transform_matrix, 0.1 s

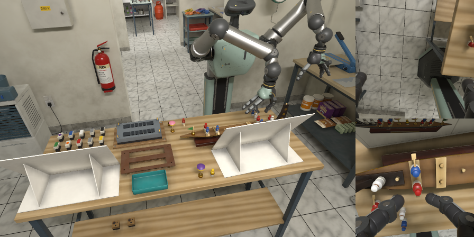R 523 8 155, 0 -4 -100, -6 -100 4, 28, tips 0 -24 145, 23 102 129, 0 22 147, -23 102 129. L 418 344 265, 0 0 -100, 0 -100 0, 126, tips 0 76 145, 23 -102 129, 0 -74 147, -23 -102 129. Base. Camera 1442 -633 850, -80 15 -58, 20 98 -3
right matrix: 0.998 -0.055 0.003 0.523 -0.055 -0.998 -0.036 0.008 0.005 0.036 -0.999 0.155; gripper: 0.028; thumb: 0.000 -0.024 0.145; index: 0.023 0.102 0.129; middle: 0.000 0.022 0.147; ring: -0.023 0.102 0.129
left matrix: 1.000 0.000 -0.002 0.418 0.000 -1.000 -0.002 0.344 -0.002 0.002 -1.000 0.265; gripper: 0.126; thumb: 0.000 0.076 0.145; index: 0.023 -0.102 0.129; middle: 0.000 -0.074 0.147; ring: -0.023 -0.102 0.129
base: 0.000 0.000 0.000

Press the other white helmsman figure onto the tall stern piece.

right matrix: 0.984 -0.176 0.003 0.487 -0.176 -0.984 -0.030 0.018 0.008 0.029 -1.000 0.162; gripper: 0.029; thumb: 0.000 -0.025 0.145; middle: 0.000 0.023 0.147; ring: -0.023 0.102 0.130
left matrix: 1.000 0.000 -0.002 0.418 0.000 -1.000 -0.001 0.344 -0.002 0.001 -1.000 0.266; index: 0.023 -0.103 0.129; ring: -0.023 -0.103 0.129
